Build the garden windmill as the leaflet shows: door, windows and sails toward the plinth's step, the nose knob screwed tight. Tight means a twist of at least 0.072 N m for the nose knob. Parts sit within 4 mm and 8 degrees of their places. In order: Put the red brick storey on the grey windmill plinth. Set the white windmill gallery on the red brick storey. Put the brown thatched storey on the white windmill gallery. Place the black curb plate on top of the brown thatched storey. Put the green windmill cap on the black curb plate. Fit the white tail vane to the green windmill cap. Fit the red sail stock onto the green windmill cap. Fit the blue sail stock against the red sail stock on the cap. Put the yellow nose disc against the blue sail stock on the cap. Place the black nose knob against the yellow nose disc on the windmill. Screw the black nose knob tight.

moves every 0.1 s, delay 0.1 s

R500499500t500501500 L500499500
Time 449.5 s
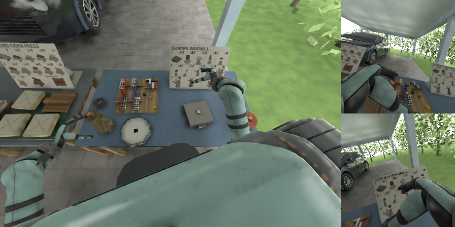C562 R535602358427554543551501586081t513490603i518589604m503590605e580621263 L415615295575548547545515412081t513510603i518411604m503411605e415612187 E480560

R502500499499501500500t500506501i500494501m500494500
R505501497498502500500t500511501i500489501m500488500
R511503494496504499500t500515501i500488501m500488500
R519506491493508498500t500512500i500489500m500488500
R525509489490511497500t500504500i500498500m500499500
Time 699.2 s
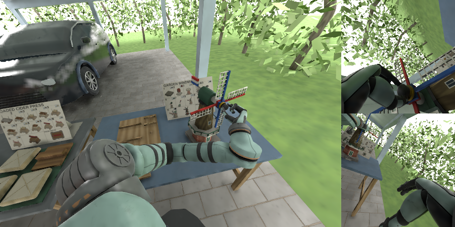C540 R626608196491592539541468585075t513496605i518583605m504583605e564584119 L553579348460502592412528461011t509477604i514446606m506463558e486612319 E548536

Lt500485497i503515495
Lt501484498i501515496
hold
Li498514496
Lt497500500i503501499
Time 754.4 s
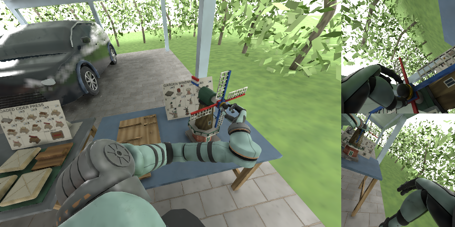C540 R626608196491592539541468585075t513496605i518583605m504583605e564584119 L553579349459502591413528460016t507480605i519441605m505462558e486612319 E548536

hold
Lt507492500i493498500m500501503
Lt503493500i497503500
Lt501494500
Li499500500
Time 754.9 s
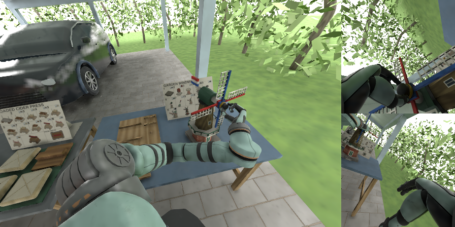C540 R626608196491592539541468585075t513496605i518583605m504583605e564584119 L553579349459502591413528460012t512476605i513440605m505463562e486612319 E548536

Lt500494498i500504499m500500499
Lt501490497i501509498m500500497
Lt501488496i502512497
Lm500500497
Lt501489497m500500497
hold
Lm500500497
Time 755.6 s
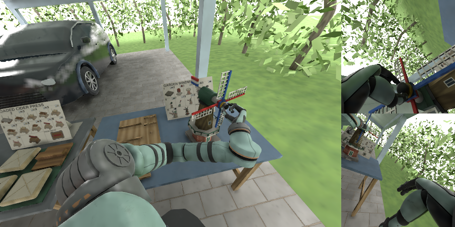C540 R626608196491592539541468585075t513496605i518583605m504583605e564584119 L553579349459502591413528460009t512474604i513441605m505463558e486612319 E548536

hold
hold
Lm500500498
hold
hold
Lm500499498
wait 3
Lt501490497i501510498m500500501
Lt500501500i500499500m500500502
Lt500505500i500495500
Lm500500502
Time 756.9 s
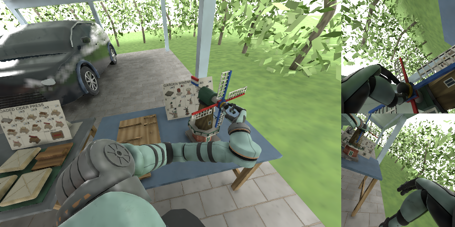C540 R626608196491592539541468585075t513496605i518583605m504583605e564584119 L553579349459502591413528460010t512474604i513441605m505462553e486612319 E548536

Lt501503500i499497500m500500502
hold
Lt502500500m500500502
Lt501497500i500504500
Lt501490498i501510498
Lt501485496i502516497m500500501
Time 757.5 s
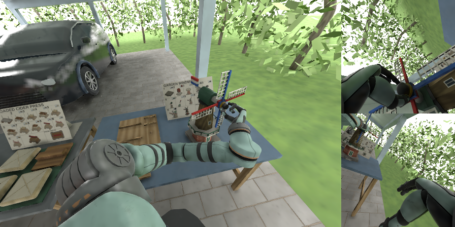C540 R626608196491592539541468585075t513496605i518583605m504583605e564584119 L553579349459502591413528460016t514478604i512437605m505462557e486612319 E548536

Lt497485496i502515497
hold
Li503514497
Lt498486496i504514496m500500501
Lt497485496i504515496
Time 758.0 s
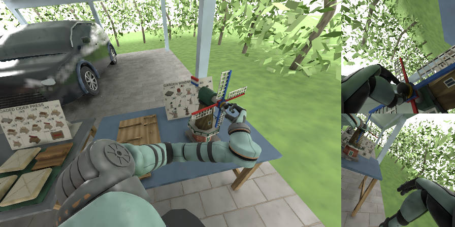C540 R626608196491592539541468585075t513496605i518583605m504583605e564584119 L553579349459502591413529460009t512473604i513441605m505462558e486612319 E548536

Lt497484497i504515496
Lt498484497i504515496
Lt498483497i503516496
Li501514497
Lt494504501i505497501
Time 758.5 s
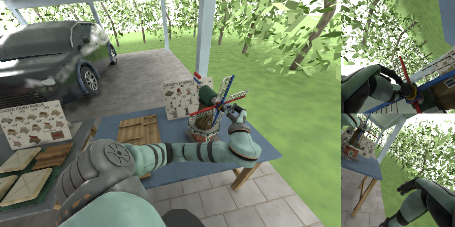C540 R626608197491592539541468585075t513496605i518583605m504583605e564584119 L553579349459502591413529460000t506460602i520452603m505462558e486612319 E548536

Lt492510502i507491502
Lt491512501i508490502
L498498500t496509501i504492501
Lt503509501i496492501
Lt511509500i489492500
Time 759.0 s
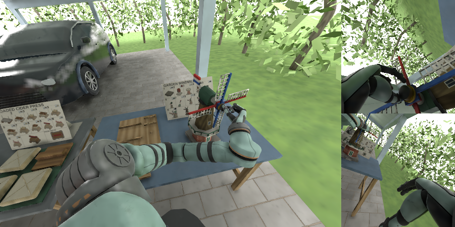C540 R626608196491592539541468585075t513496605i518583605m504583605e564584119 L553579349459502591413528460005t497470604i528444605m505462559e486612319 E548536

Lt515507500i485494500
Lt513503500i489499500
Lt508496499i494506499
Lt505488498i499514498
Lt503484497i501516497
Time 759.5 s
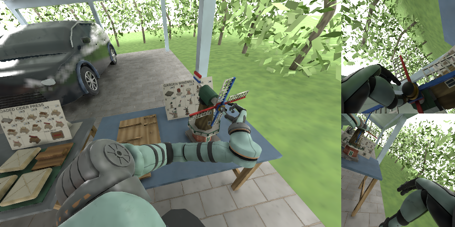C540 R626608197491592539541468585075t513496605i518583605m504583605e564584119 L553579349459502591413528460012t511475604i513440605m505462558e487612319 E548536

Lt500487497i502512497
hold
hold
Lt499498499
Li501502499
hold
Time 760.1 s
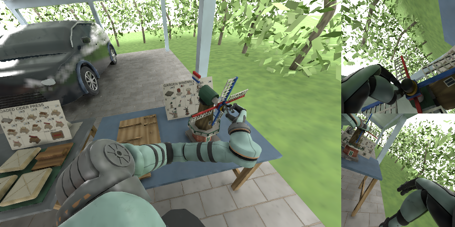C540 R626608197491592539541468585075t513496605i518583605m504583605e564584119 L553579349459502591413528460000t511462601i514453602m505462558e486612319 E548536

Li502502499
hold
Lt499498500
Lt501501501i500498501
Lt499509502i500490502
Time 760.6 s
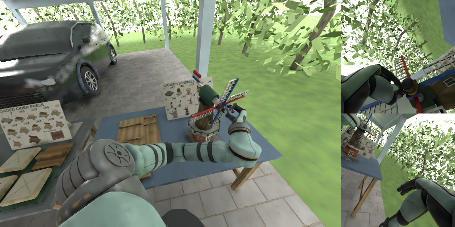C540 R626608196491592539541468585075t513496605i518583605m504583605e564584119 L553579349459502591413528460000t510462601i516453602m505462558e486612319 E548536

Lt498515503i501485503
Lt498514502i501486502
Lt500510501i500491501
Lt502505500i498496500
Lt503502500i497499500
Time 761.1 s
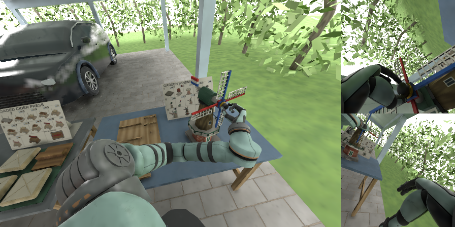C540 R626608196491592539541468585075t513496605i518583605m504583605e564584119 L553579349459502591413528460014t508476604i517438605m505462558e486612319 E548536

Lt499500500i500501500
Lt501502500i499502500m500500502
Lt502504501i498503501m500501504
hold
Lt502505500i498499500
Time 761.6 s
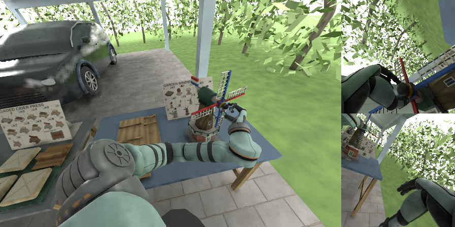C540 R626608196491592539541468585075t513496605i518583605m504583605e564584119 L553579349459502591413528460017t511480604i514438605m505463561e486612319 E548536

L499499500t501504500
Li500498500
hold
hold
L500499501
L501500501
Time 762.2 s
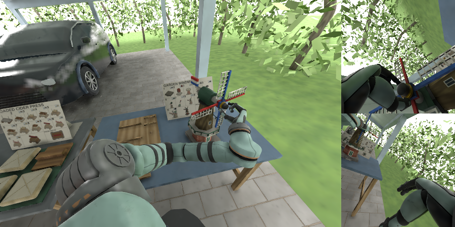C540 R626608196491592539541468585075t513496605i518583605m504583605e564584119 L553579349459502591413528460022t513484605i513437606m505463562e486612319 E548536

hold
L500499500
Lt500497500i500502500
Lt500494500i500506500
hold
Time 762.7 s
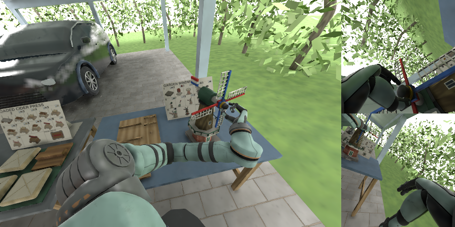C540 R626608196491592539541468585075t513496605i518583605m504583605e564584119 L554579349459502591413528460021t513483605i513437606m505463562e487612319 E548536

Lt500495500i500506500
Lt500495500i500506500
Lt500498500i500506500
Lt500498499i500504499
Lt500493498i501507498m500500499
Lt501489497i502510497m500500497
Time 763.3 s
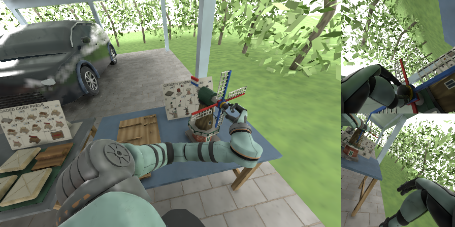C540 R626608196491592539541468585075t513496605i518583605m504583605e564584119 L554579349459502591413528460013t513479605i513444606m505463562e487612319 E548536

Lt501488497i502510497
Lt501488497i502511497m500500497
Lm500500497
Lt500488497i501511497
L498499500m500500497
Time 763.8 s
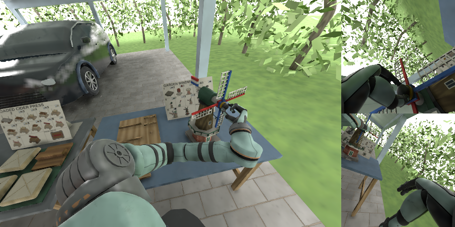C540 R626608196491592539541468585075t513496605i518583605m504583605e564584119 L554579349459502591413529460011t513478604i513445606m505463558e487612319 E548536

L497499499
L496498499
L496498499m500500498
L496499499
Lt500490498i501510498
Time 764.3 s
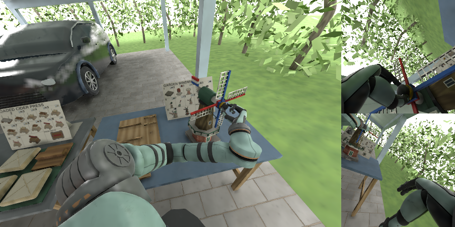C540 R626608196491592539541468585075t513496605i518583605m504583605e564584119 L553579348459502591413528460011t513478604i513445605m505463555e486612319 E548536

Lt500496499i500504499
Lt500501500i501500500m500500501
Lt500501500i500499500
Lt500502500i500498500
Lt500502500i500498500
Lt500505500i500495500m500500501
Lt500506500i500493500m500500504
Lt500504500i500495500m500500505
Lm500500505
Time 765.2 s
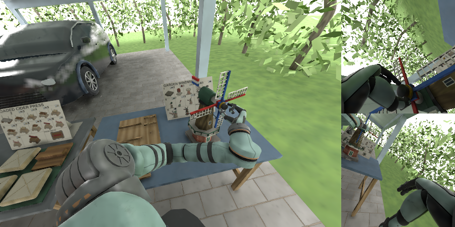C540 R626608196491592539541468585075t513496605i518583605m504583605e564584119 L552579348459502591413528460021t513484605i513437606m505463557e486612319 E548536

Lt500501500
Lm500500502
hold
Lm500500501
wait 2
L499499498t500504500i500496500
L500498495t500508500i500492500
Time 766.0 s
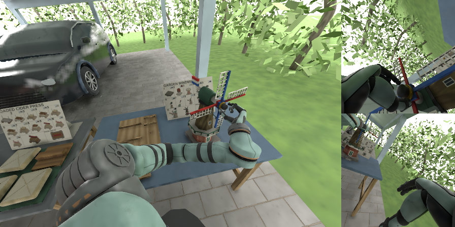C540 R626608196491592539541468585075t513496605i518583605m504583605e564584119 L553579348459502591413528460023t513485605i513436606m505463562e486612319 E548536

L503498491
L505499486
L507501479
L510502474
L512503468e518502481
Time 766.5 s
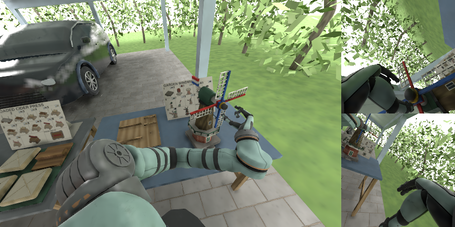C540 R626608196491592539541468585075t513496605i518583605m504583605e564584119 L556580340459502591413528460035t513493605i513428606m505463562e490614314 E548536

L514504465
L513504467
L510503471
L506501480
L503500489
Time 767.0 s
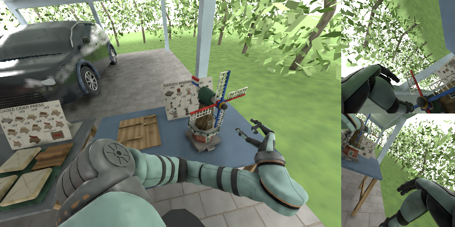C540 R625608197491592539541468585075t513496605i518583605m504583605e564584119 L563583323459501591413528460035t513493605i513428606m505463562e500615302 E548536

L501500495
hold
hold
hold
hold
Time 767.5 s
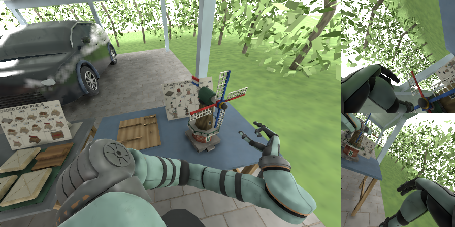C540 R626608197491592539541468585075t513496605i518583605m504583605e564584119 L564583321459502591413528460035t513493605i513428606m505463562e501615300 E548536

hold
hold
hold
hold
hold
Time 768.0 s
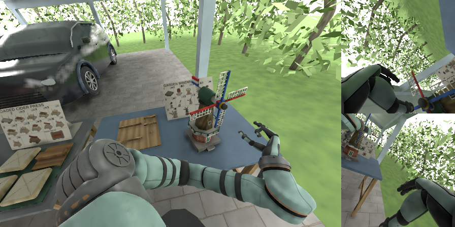C540 R626608197491592539541468585075t513496605i518583605m504583605e564584119 L564583321459502591413528460035t513493605i513428606m505463562e501615300 E548536

done
